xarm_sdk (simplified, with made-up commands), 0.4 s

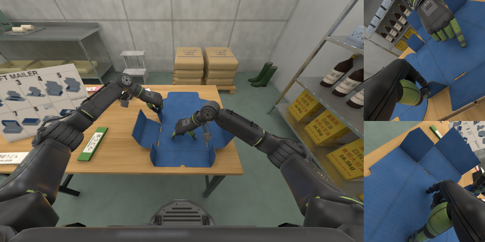R 440 -7 14, 8 -1 -100, 2 100 -1, 71, tips 15 -12 123, 15 104 124, 6 44 74, -10 40 66, -21 39 60. L 575 128 69, 13 -9 -99, 2 100 -9, 0, tips 15 -42 123, 17 -53 126, 6 -45 63, -10 -42 56, -22 -42 51. Base. Head 0 49. Camera 99 1 537, 66 0 -75, 0 -100 0
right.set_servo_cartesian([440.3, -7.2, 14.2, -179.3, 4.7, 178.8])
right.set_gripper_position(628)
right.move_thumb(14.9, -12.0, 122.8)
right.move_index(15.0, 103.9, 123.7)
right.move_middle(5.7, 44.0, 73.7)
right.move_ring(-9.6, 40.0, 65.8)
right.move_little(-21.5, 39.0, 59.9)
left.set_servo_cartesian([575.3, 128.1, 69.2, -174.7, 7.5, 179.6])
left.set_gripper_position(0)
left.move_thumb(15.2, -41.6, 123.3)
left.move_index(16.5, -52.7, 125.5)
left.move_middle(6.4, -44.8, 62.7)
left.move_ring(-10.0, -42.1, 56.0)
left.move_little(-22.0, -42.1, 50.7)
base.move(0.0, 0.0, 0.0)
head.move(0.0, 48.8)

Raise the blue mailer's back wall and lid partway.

right.set_servo_cartesian([440.0, -11.8, 2.2, -176.8, 4.4, 178.8])
right.set_gripper_position(496)
right.move_thumb(14.7, -12.1, 122.7)
right.move_index(16.0, 91.0, 126.6)
right.move_middle(5.7, 44.0, 73.8)
right.move_ring(-9.6, 40.0, 65.9)
right.move_little(-21.3, 39.1, 59.9)
left.set_servo_cartesian([554.2, 123.5, 76.2, -175.1, 8.3, 179.6])
left.move_thumb(21.5, -80.3, 98.8)
left.move_index(26.0, -11.5, 97.3)
left.move_middle(6.3, -44.9, 63.3)
left.move_ring(-10.5, -41.7, 56.7)
left.move_little(-21.6, -42.2, 50.5)
base.move(-0.1, -0.1, 0.0)
